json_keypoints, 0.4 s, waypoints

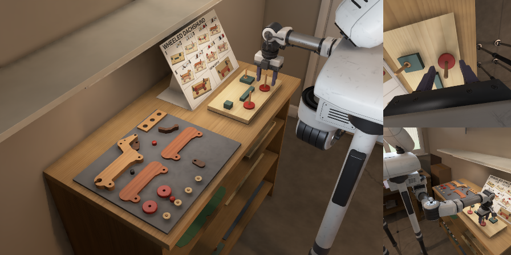R 573 -420 72, 0 0 -100, -100 1 0, 58. Base. Camera 88 900 956, 42 -64 -64, -84 -54 -1
{"arm": {"points": [572.4, -420.2, 192.1, 611.6, -420.7, 72.2, 533.9, -420.2, 72.0]}, "base": [0.0, 0.0, 0.000]}

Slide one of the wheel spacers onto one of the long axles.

{"arm": {"points": [568.5, -389.4, 249.0, 607.4, -389.8, 129.0, 529.7, -389.2, 129.0]}, "base": [0.0, -0.3, 0.000]}
